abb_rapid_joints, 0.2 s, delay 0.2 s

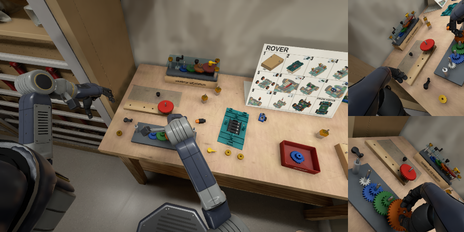R joints -65 21 24 89 -24 -74 24, 436 92 72, 0 0 -100, 97 25 0, 11, tips 15 35 123, 23 61 125, 7 61 124, -10 43 57, -22 42 52. L joints 79 37 -51 98 57 -90 -36, 439 387 163, 0 0 -100, -90 43 0, 90, tips 15 6 124, 24 -99 125, 7 -99 125, -10 -40 66, -21 -39 59. Torso joints 655. Base. Head 12 55. Camera 103 17 685, 56 12 -82, 21 -98 0
T_ROB_R: MoveAbsJ [-64.6,20.6,23.8,89.2,-24.1,-74.2,24.5], vmax, fine, tool0;
T_ROB_R: g_MoveTo 11.5;
T_ROB_R: Set_thumb [15.1,34.7,123.2];
T_ROB_R: Set_index [22.9,61.0,124.7];
T_ROB_R: Set_middle [6.5,61.3,124.2];
T_ROB_R: Set_ring [-10.2,43.0,56.6];
T_ROB_R: Set_little [-21.6,41.8,51.9];
T_ROB_L: MoveAbsJ [79.4,37.3,-50.8,98.4,56.6,-90.5,-36.2], vmax, fine, tool0;
T_ROB_L: g_MoveTo 89.9;
T_ROB_L: Set_thumb [15.1,5.6,124.3];
T_ROB_L: Set_index [23.9,-99.1,125.3];
T_ROB_L: Set_middle [6.8,-99.5,125.0];
T_ROB_L: Set_ring [-10.1,-40.4,66.2];
T_ROB_L: Set_little [-21.3,-38.7,59.4];
Set_torso [654.8];
Set_base [0.0,0.0,0.0];
Set_head [12.0,55.0];

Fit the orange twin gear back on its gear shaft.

T_ROB_R: MoveAbsJ [-64.8,20.5,23.8,88.9,-24.5,-74.0,25.4], vmax, fine, tool0;
T_ROB_R: g_MoveTo 0.0;
T_ROB_R: Set_thumb [16.0,36.0,122.6];
T_ROB_R: Set_index [23.3,58.8,123.9];
T_ROB_R: Set_middle [6.4,59.2,123.3];
T_ROB_R: Set_ring [-10.2,43.0,56.2];
T_ROB_R: Set_little [-21.5,42.0,51.7];
T_ROB_L: g_MoveTo 90.0;
T_ROB_L: Set_thumb [15.2,5.2,124.3];
T_ROB_L: Set_index [23.8,-99.7,125.4];
T_ROB_L: Set_middle [6.7,-99.7,125.0];
T_ROB_L: Set_ring [-10.2,-40.1,65.9];
T_ROB_L: Set_little [-21.8,-39.5,58.7];
Set_base [0.1,0.0,0.0];
Set_head [11.9,55.0];
